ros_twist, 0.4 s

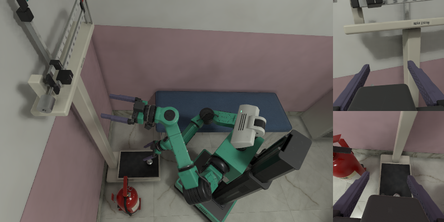R 472 276 541, 46 45 -76, 69 -73 -2, 80. L 513 409 1179, 84 54 0, 54 -84 0, 80. Camera 119 592 1750, 33 -46 -82, -74 -67 8

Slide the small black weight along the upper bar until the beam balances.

right_twist: {linear: {x: 0.001, y: -0.001, z: 0.101}, angular: {x: 0.00, y: 0.00, z: 0.00}}
right_gripper: {position: 0.080}
left_twist: {linear: {x: -0.001, y: -0.001, z: 0.100}, angular: {x: 0.00, y: 0.00, z: 0.00}}
left_gripper: {position: 0.080}
